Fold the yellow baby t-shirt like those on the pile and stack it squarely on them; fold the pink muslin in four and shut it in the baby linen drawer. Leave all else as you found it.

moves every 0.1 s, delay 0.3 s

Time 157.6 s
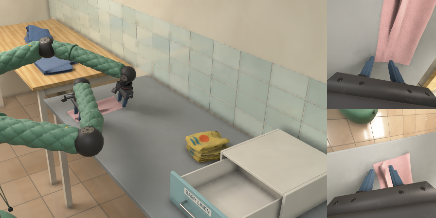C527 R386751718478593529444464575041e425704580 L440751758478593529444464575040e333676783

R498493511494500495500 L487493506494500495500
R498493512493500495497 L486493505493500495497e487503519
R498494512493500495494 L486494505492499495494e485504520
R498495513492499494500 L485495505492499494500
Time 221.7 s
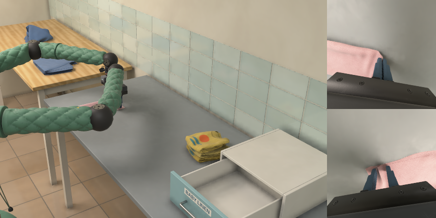C527 R435755753498600500416499446026e429702626 L425749779502600495584501554002e303692820

R504499505499500500500
R502499503
R500498501
hold
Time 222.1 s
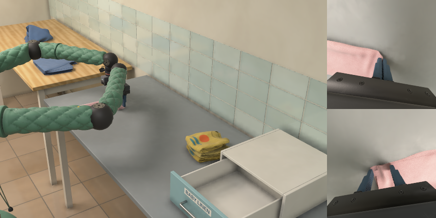C527 R438755755497600499416497446047e428702629 L425750779502600495584501554002e303692820

hold
hold
R500500501
R501501501
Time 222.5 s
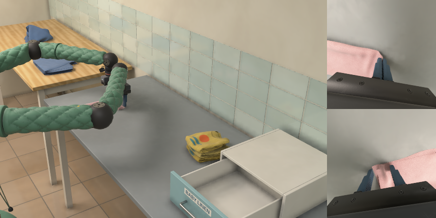C527 R438755756497600498416496446047e428702630 L425750779502600495584501554002e303692820

R500502501
R499502500
R499502500
R499502500
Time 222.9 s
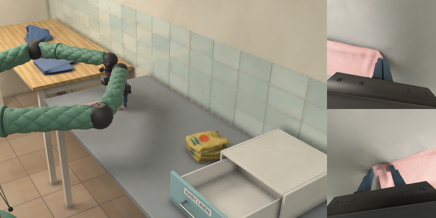C527 R439756756497600498416496446047e428702631 L425750779502600495584501554002e303692820

hold
hold
hold
hold
hold
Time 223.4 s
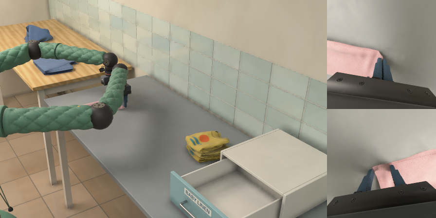C527 R439756756497600499416497446046e428703631 L425749779502600495584501554002e303692819

R498502499500501500494
R497502499
R496502498500500500489
R495501498
R495501498500500501493
R495501498499500501500
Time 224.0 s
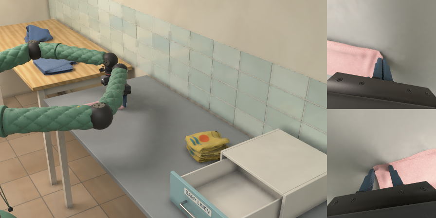C527 R438756756497600498415497447034e428703631 L425750779502600495584501554002e303692819

R496501498499500501494
R495501498
R496501497500500501494
R496501497
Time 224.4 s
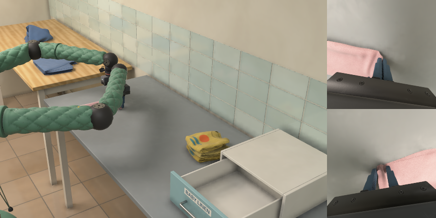C527 R437756755496600498416495447021e428703630 L425750779502600495584501554002e303692819

R496501498499500500492
R495501498499500500492
R494503498499500500495
R495502498500500500495
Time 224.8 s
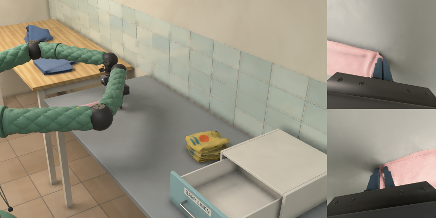C527 R436756754495600498416494447012e428703629 L425750779502600495584501554002e303692819

hold
R498503499
R498502499
hold
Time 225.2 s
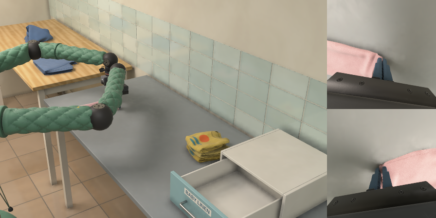C527 R435755754495600497416494447007e428703629 L425750779502600495584501554002e303692819

R498502500
hold
R498502500
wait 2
R498496500501500499500
R497493499502500498500
R497489499504500497500
R497486499504500497500
